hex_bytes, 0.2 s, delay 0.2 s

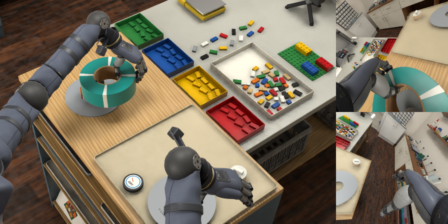R 146 1052 685, 0 100 0, 95 0 30, 96, tips 15 -12 123, 21 106 124, 4 106 125, -13 107 122, -28 104 102. L -98 1234 1272, -9 99 -6, -100 -9 1, 43, tips 14 -17 125, 21 -75 125, 5 -74 125, -12 -71 121, -28 -72 109. Camera 2218, 2 74 67, 100 -3 0

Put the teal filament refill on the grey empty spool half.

8008008008008008000008008008008008008008008008008008008008008008008078E182E7EF7EF951B57800800800800800800800800800800800800800800800
